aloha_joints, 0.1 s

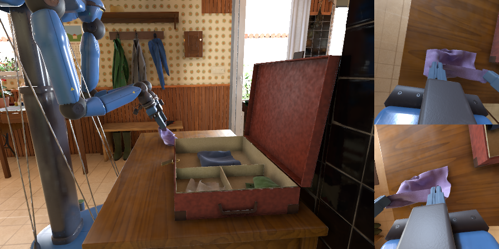R joints -45 0 105 -13 -80 46, 431 60 115, 46 13 -88, 0 -99 -14, 2. L joints 9 -16 120 11 -78 -6, 429 227 115, 46 -12 -88, 1 -99 14, 2. Torso joints 705. Base. Camera 505 -1019 388, 5 97 -24, 100 -6 -2
[0.154, -0.288, 2.102, 0.197, -1.358, -0.108, 0.02, -0.781, -0.006, 1.837, -0.235, -1.398, 0.801, 0.02, 0.705, 0.000, 0.000, 0.000]

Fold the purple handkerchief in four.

[0.166, -0.329, 2.088, 0.200, -1.332, -0.133, 0.06, -0.808, -0.037, 1.821, -0.228, -1.376, 0.834, 0.01, 0.705, 0.000, 0.000, 0.000]
